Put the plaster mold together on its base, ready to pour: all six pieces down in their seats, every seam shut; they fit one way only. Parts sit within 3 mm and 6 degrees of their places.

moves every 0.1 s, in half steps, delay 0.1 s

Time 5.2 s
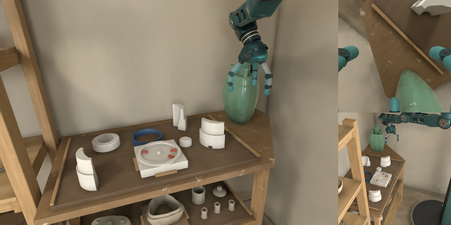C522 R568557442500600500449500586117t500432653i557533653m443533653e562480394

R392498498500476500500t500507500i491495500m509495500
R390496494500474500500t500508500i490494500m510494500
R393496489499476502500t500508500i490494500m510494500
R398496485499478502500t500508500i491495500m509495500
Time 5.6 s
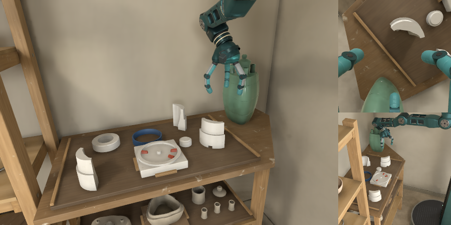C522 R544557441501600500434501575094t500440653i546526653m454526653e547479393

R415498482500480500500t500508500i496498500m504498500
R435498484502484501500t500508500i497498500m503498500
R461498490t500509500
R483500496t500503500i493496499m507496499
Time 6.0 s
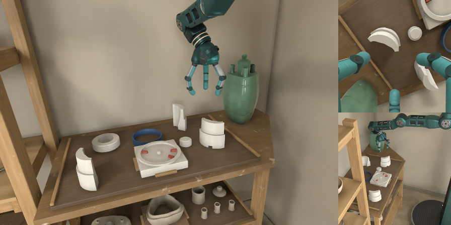C522 R528556437500600500425500566078t500450653i540523653m460523653e535477390

Rt500510498i484491496m516491496
Rt500503499i497499499m502499499
R502500501500498500500t500501500i505503501m495503501
R500500500500500500500
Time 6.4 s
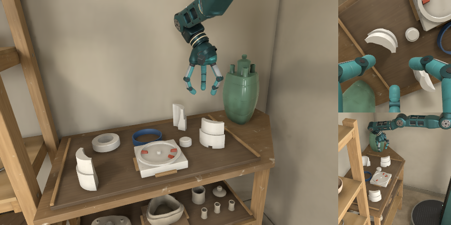C522 R527556437500600500425500566059t500458652i531518651m469518651e534477390

R498502503503504500500
R499506509506508499500
R499510516510512500500
R497512522514518500500
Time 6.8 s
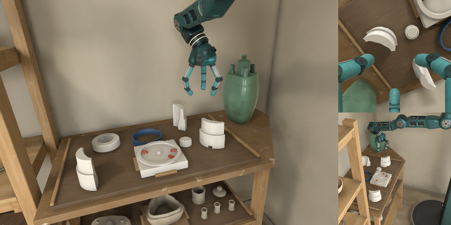C522 R526557438501600503428498569072t500456653i538522653m462522653e534478390

R494512530519524501500
R494516533523530502500
R495516535526534501500e505534493
R498516535528540502500e506544492
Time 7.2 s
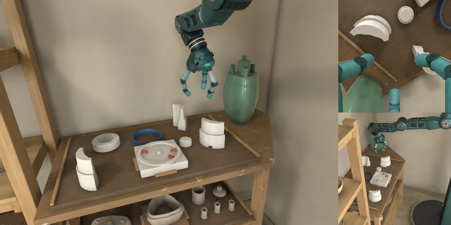C522 R525560445502598518442487580072t500456653i538522653m462522653e535484389

R500516534529546503500e506552487
R503514534531550505500e508554486
R505512528530554506500
R506510519529558508500
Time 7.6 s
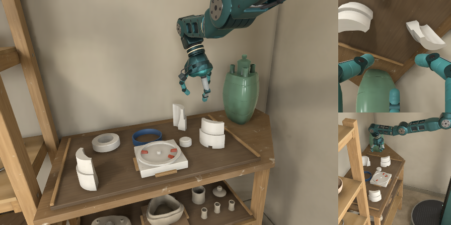C522 R526563453509593536473467590072t500456653i538522653m462522653e536494386

R509508511528562509500
R512508501525564513500
R512508489523566516500
R513506478520568516500
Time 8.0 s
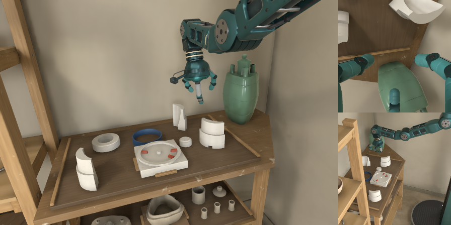C522 R528565455522586546518450585072t500456653i538522653m462522653e538506381

R513506468516568519500
R511506456513568524500
R506506446510568524500
R503504436504566525500
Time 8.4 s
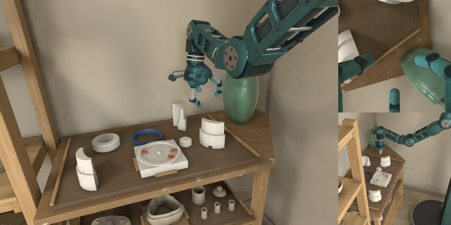C522 R530566447531585542562448558072t500456653i538522653m462522653e542520372

R499504431501562527500
R495502426498558528500
R492500421495554528500
R489498422492550529500
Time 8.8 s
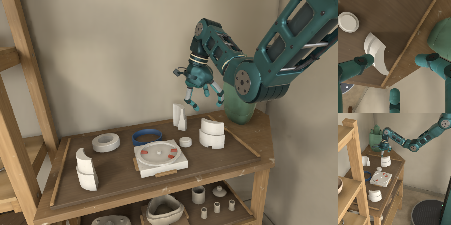C522 R530566431530591528590463524072t500456653i538522653m462522653e546531362

R486496422491546528500
R484494425490542525500
R484492428488538524500
R484490433487532522500
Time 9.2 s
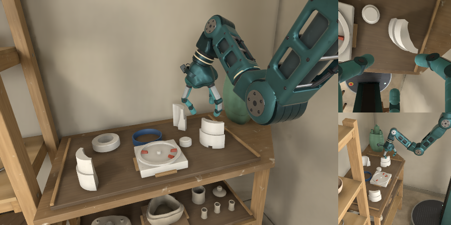C522 R527566415518597514598483494072t500456653i538522653m462522653e549538351

R485490438488526521500
R486490446489522516500
R488490455490518515500
R489490463492514511500
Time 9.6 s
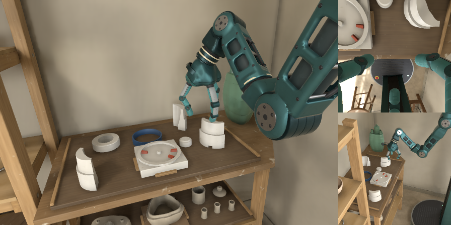C522 R523563402506600504597496477072t500456653i538522653m462522653e552543344

R492494473494510508500
R496496485497506505500
hold
hold
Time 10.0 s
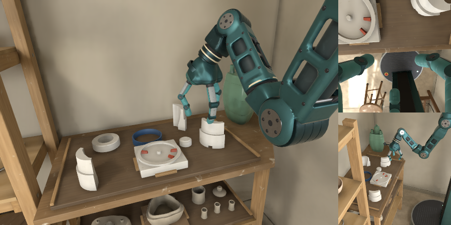C522 R522562397500600501596500470072t500456653i538522653m462522653e553544340

R500500500
B505500500
B518500500
B533500500
B546500500
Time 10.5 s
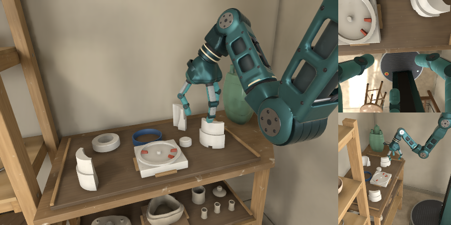C522 R521561398500600501596500470072t500456653i538522653m462522653e552544343

B555500501
B558500501
B556500501
B548500500
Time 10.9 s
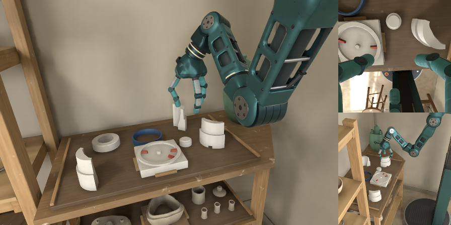C522 R513562420500600500596500471072t500456653i538522653m462522653e545544364

B537500500
B521500500
hold
hold
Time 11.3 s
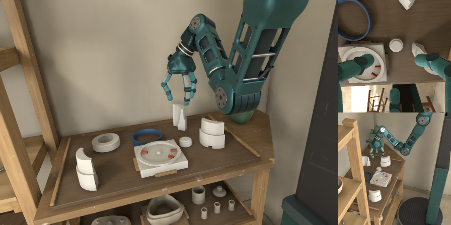C522 R508562436500600500596500471072t500456653i538522653m462522653e540544379

hold
hold
hold
hold
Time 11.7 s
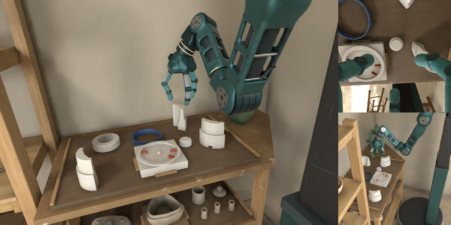C522 R508562434500600501596500471072t500456653i538522653m462522653e540544379

hold
hold
hold
R501516498
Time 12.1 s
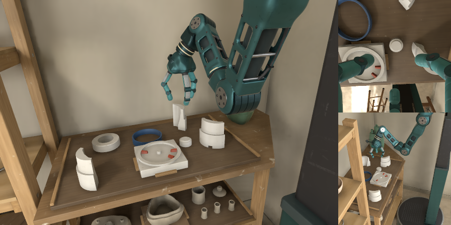C522 R508562435500600500596500471072t500456653i538522653m462522653e540544379

R503540500
R504570498
R505592496
R507602493
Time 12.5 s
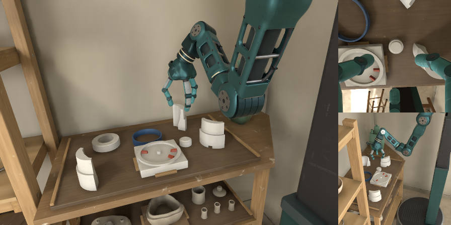C522 R509570435500600500596500471072t500456653i538522653m462522653e541546375

R506594495502502501500
R504572498
R501548498
R500524500
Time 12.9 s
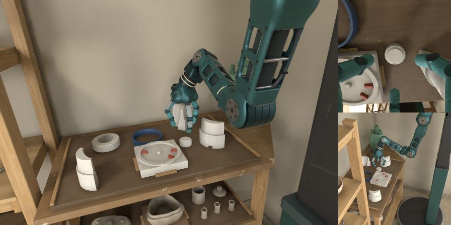C522 R510589434500600500595500470072t500456653i538522653m462522653e543548367

hold
hold
hold
hold
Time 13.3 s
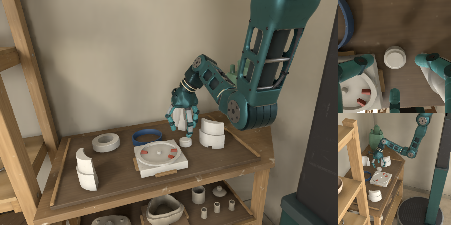C522 R510592434500600500595500470072t500456653i538522653m462522653e544548366

R499510502
R499522504
R500536503
R502542501t500503500i497498500m503498500
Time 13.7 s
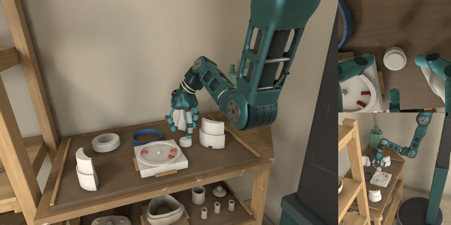C522 R510594434500600500595500470072t500456653i538522653m462522653e544548366

R500538500t500504499i495497499m505497499
R500530500500500500500t500510498i487492497m513492497
R500524500t500504500i497498500m503498500
R500520500t500500501i499500500m501500500
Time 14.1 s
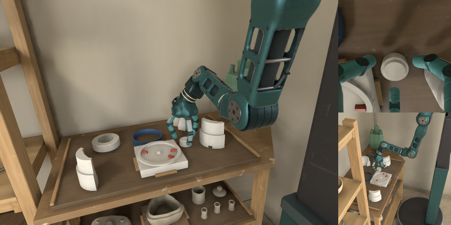C522 R510602434500600500595500470061t500460652i533519652m467519652e544548365

Rt500508499i491495498m509495498
Rt500501501i501500501m499500501
Rt500505499i495497499m505497499
Rt500509498i489494497m511494497
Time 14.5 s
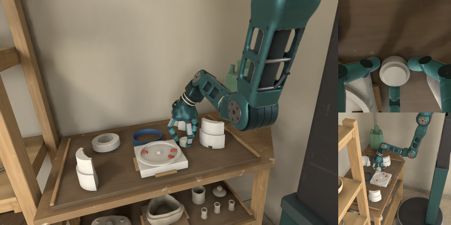C522 R510605434500600500595500470047t500467652i527515651m473515651e544548365

Rt500519493i477487490m523487490
Rt500521491i474485486m526485486
hold
Rt500520492
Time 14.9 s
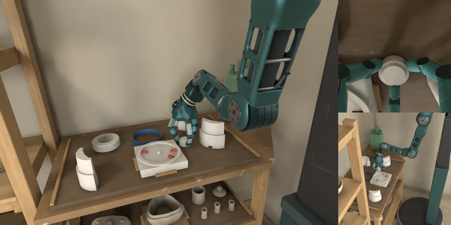C522 R510605434500600500595500470040t500470651i524514651m476514651e544548365

hold
R500498500
R500496500i475485487
R498488499
R497476498
R491464492
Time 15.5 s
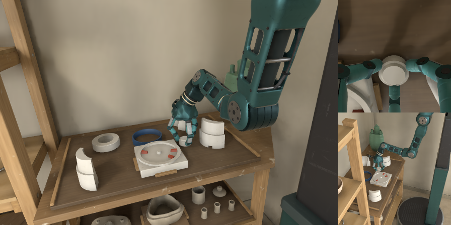C522 R510604434500600500595500470040t500470651i524514651m476514650e544548365

R483456483
R478460480500504500500
R479472481500506500500
R488484486498506499500
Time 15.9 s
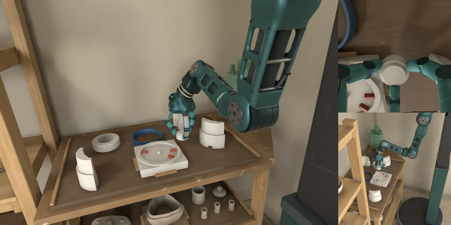C522 R507596431500600501595500469040t500470651i524514651m477513650e544549364

hold
hold
hold
hold
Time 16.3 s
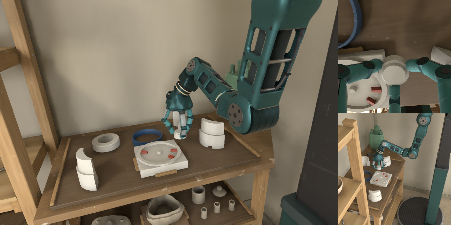C522 R505594430500600500594500466040t500470651i524514651m477513650e543549363

R486490485500502500500
R468480468500506500500
R450474446500516500500
R437474429499524502500
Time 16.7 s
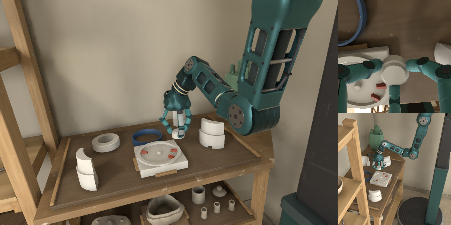C522 R502592427500600500594500465040t500470651i524514651m477513650e543549361

R435482428499520502500
R443498438500514500500
R459516457
R477528474
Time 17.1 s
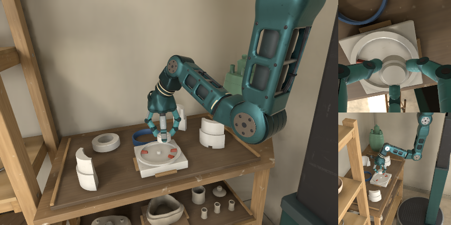C522 R489588412500600500588500452040t500470651i524514651m477513650e544550354

R491520489
R498508496i475484486m523487488
hold
R500500500
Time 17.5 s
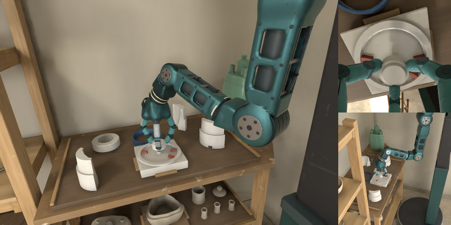C522 R486592409500600500587500451040t500470651i524514651m477513650e544550353

hold
R499506502i475484486
R497512500i475484486
R497516500i475484486
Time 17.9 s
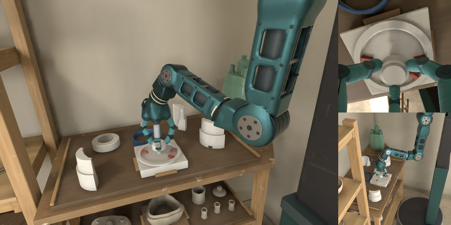C522 R486593409500600500587500451040t500470651i524514651m477513650e544550353

R499516502499500502500i475484486
R500516500i475484486
R500516500i475484486
R500514500i475484486
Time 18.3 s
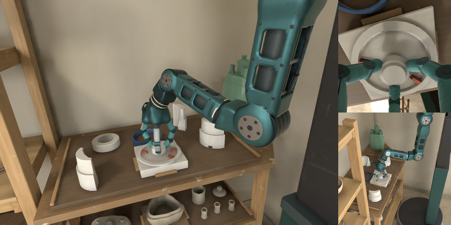C522 R486596409499600499587500451040t500470651i524514651m477513650e545550353

R500512500i475484486
Ri475484486
Ri475484486
Ri475484486
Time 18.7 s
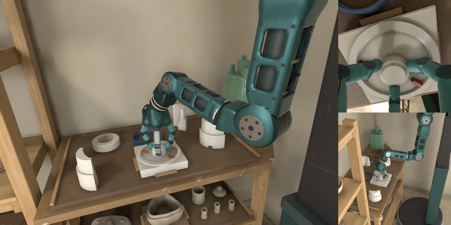C522 R486598409499600499587500451040t500470651i524514651m477513650e545550352

Ri475484486
Rt500515495i481487491m518490492
Rt500505499i493495498m506496498
Rt500499500i501500500m499500500
Rt500499500
Rt500498500i501501500m499501500
Rt500498500i501501500m498501500
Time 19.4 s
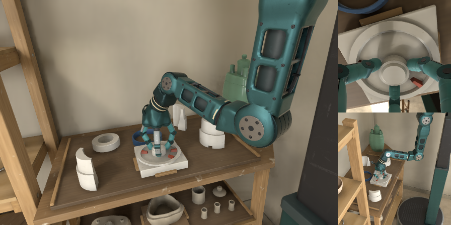C522 R486598409499600499587500451044t500468651i526515651m475514651e545550352

Ri501501500
Ri501501500
R500496500t500501500
R506480502t500499500i503501500m497502500
R517458507t500498501i503502501m496502501
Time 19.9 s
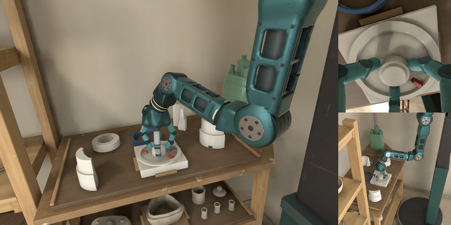C522 R486598409499600499587500451047t500466651i528516651m473515651e545550352

R543442518500496500500m496502501
R568434528500490500500i502501501
R589434537500482497500
R598436544500476497500t500499500m499501501
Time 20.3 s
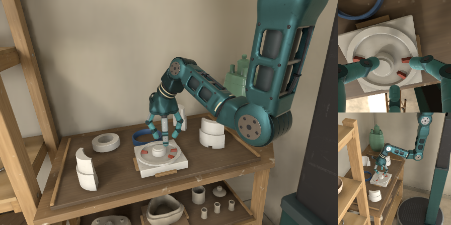C522 R494587413499600499589501454054t500464652i530518652m470517652e545550353

R605442549500474497500
R608450551501474498500
R609464549503478500500
R601478544503482500500
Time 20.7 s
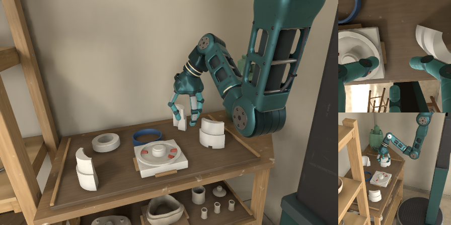C522 R515575423500600500596500471055t500464652i531518652m468518653e546549361

R573500531500488497500
R542516520497492498500
R518516510497496498500
hold
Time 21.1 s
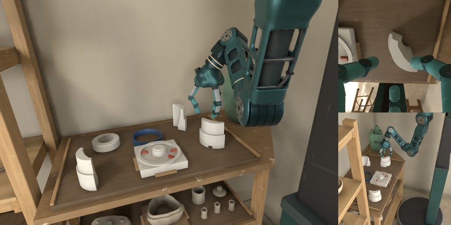C522 R531574430499600500598501480056t500464652i531518652m468518653e549548368

hold
hold
R497512500
R497526500
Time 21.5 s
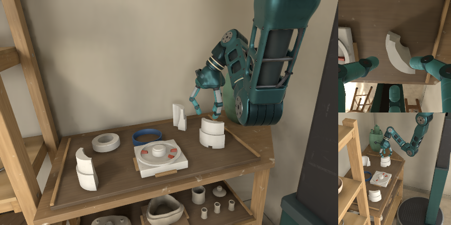C522 R532575430500600500598500481056t500464652i531518652m468518653e549548368

R497540500
R498548499t500502500i498499500m503498500
R498544499i497498499m504498499
R500534500t500508498i490494497m510494497
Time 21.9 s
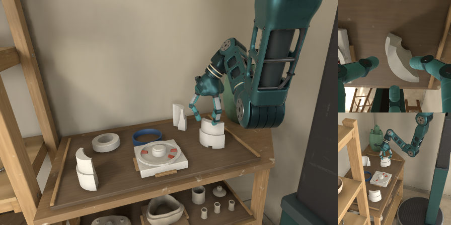C522 R531582430500600500598500481055t500464652i531518652m469518653e549549365

R500526500t500504500i497498500m503498500
R500520500t500504501i498499501m503498501
R500512500t500502501i499500502m501499502
Rt500504501i497499501m503498501
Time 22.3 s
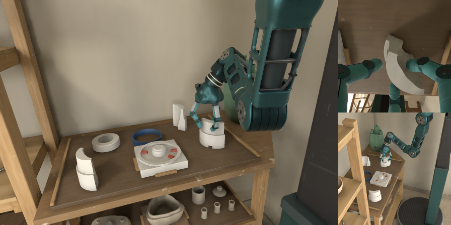C522 R531588430500600500598500480042t500469652i525514651m475514651e549549363

Rt500505500i496498500m504497500
Rt500505500i496498500m505497500
Rt500506500i496498500m505497500
Rt500505500i496498500m505497500
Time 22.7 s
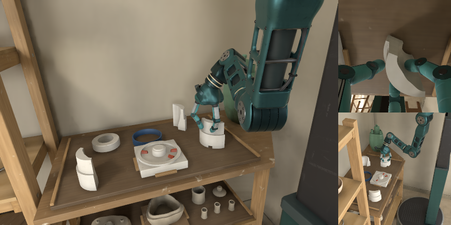C522 R531589430500600500598500481034t500475653i522513652m479512653e549549363

Rt500505500i499500500m505497500
Rt500505500m501499500
Rt500504498i494497498m506497497
Rt500510495i484491493m514492492
Rt500513493i480488489m519489489
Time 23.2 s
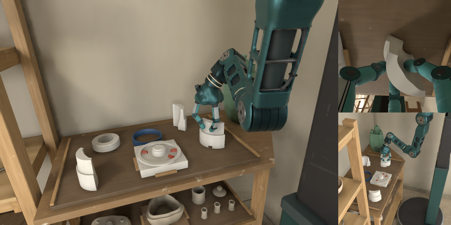C522 R531589430500600500598500481026t500481653i521512653m482510653e549549363

Rt500512494m517490490
Ri480488489m516491491
R500498500i479488489m516491491
R500496500m517491491
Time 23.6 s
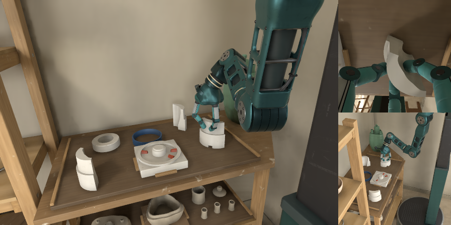C522 R531589430500600500598500480022t500483651i520512652m485509652e549549363

R499492502i478488488m517491490
R494480501t500512494m518491490
R487466498503498500500i477487487m518491490
R470456491508486503500t500513494i475486486m519491489
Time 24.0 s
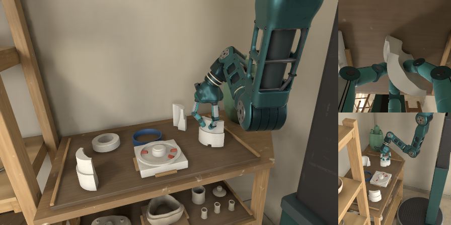C522 R531586430500600500598500481022t500483651i521512653m485509652e548549363

R456452486514470508500t500514493i473485484m522490487
R457462485525456510500t500515493m522490487
R463474486535448512500i474485485m522490487
R470484487538446512500m522491487
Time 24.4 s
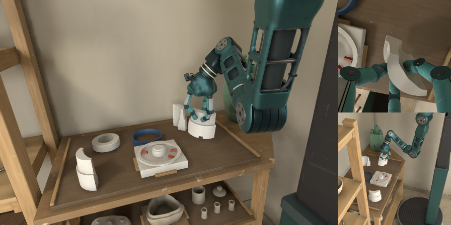C522 R522578428493599513600506505021t500484651i521512653m486508651e548549362

R475488490538450509500t501514493i474485484m522491487
R483492496529462503500m521492488
R490494498519476501500t501513493i473485484m521492488
R496496499510490500500t501513493m521492488
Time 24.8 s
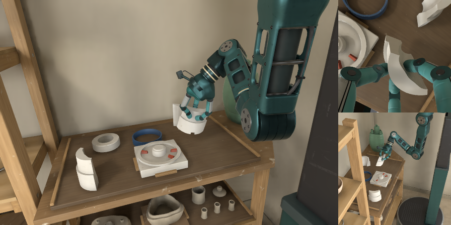C522 R517576427481593533592506538020t500485651i521512653m486508651e548550355

Rt501513493m521493488
R500500500500500500500t501513493m522493488
R500498500t501513493i473485483m522493488
R499498502502498501500t501513493m522494488
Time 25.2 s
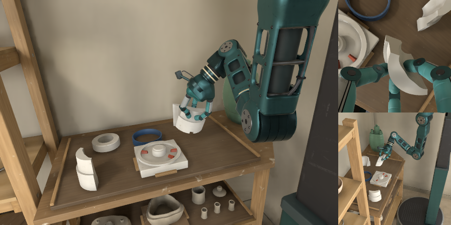C522 R517576427480592534591505541020t500485651i521512653m486508651e548550354

R488498506504492498500t501513493m522494488
R475498512509484494500t501512493m522494488
R466496513523470492500t501512494i473484483m522494488
R466496510537460489500t501512494m522495488
